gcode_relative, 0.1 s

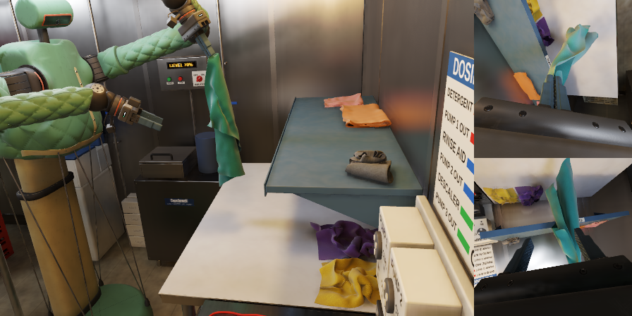R 677 -258 1339, 78 38 -50, -44 90 0, 73. L 830 -129 1543, 47 5 -88, -78 49 -39, 2. Base. Camera 1308 -1341 1646, -30 89 -34, 95 30 -8

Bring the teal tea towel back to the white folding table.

T1 G91 G1 X0.6 Y-0.1 Z0.6 A0.1 B0.1 C-0.5 S68.0
T2 G91 G1 X0.0 Y-0.1 Z0.0 A-0.2 B0.2 C1.0 S0.0
